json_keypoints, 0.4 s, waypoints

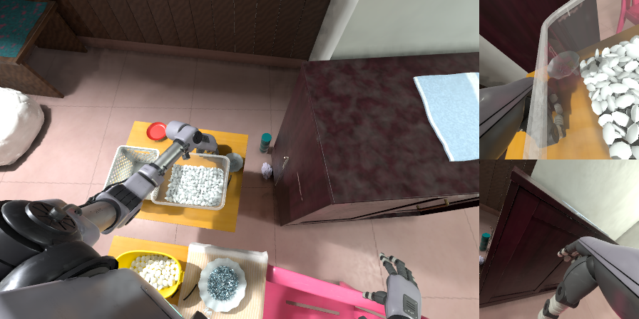R 373 -315 221, 23 7 -97, 97 9 24, 96, tips 15 -12 123, 26 105 124, 5 106 125, -16 106 122, -40 102 103. L 409 376 -2, -15 7 -99, -77 62 16, 0, tips 15 -39 108, 21 -54 109, 5 -43 74, -11 -40 66, -27 -38 59. Base. Head 38 69. Camera 204 35 905, 29 22 -93, 62 -79 0
{"right": {"points": [345.4, -323.1, 337.1, 317.0, -320.2, 206.9, 429.3, -310.0, 234.3], "thumb": [15.0, -12.0, 123.1], "index": [25.9, 105.4, 124.4], "middle": [5.0, 106.2, 125.3], "ring": [-16.1, 106.2, 121.7], "little": [-39.7, 102.0, 103.2]}, "left": {"points": [426.8, 367.4, 116.8, 401.1, 381.8, 0.0, 416.5, 369.3, -3.2], "thumb": [15.4, -38.9, 108.2], "index": [21.5, -53.8, 109.2], "middle": [5.0, -43.4, 74.5], "ring": [-11.3, -39.8, 65.7], "little": [-27.1, -37.6, 59.1]}, "base": [0.0, 0.0, 0.000], "head": [0.666, 1.200]}

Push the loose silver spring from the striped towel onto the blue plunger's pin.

{"right": {"points": [345.2, -323.1, 337.1, 316.8, -320.2, 206.9, 429.0, -310.1, 234.3]}, "left": {"points": [426.6, 367.5, 116.5, 400.8, 381.8, -0.2, 416.1, 369.4, -3.4], "thumb": [15.4, -41.5, 108.1], "index": [21.3, -51.3, 109.2], "middle": [5.0, -43.4, 73.5], "ring": [-11.3, -39.8, 64.7], "little": [-27.3, -37.6, 59.2]}}
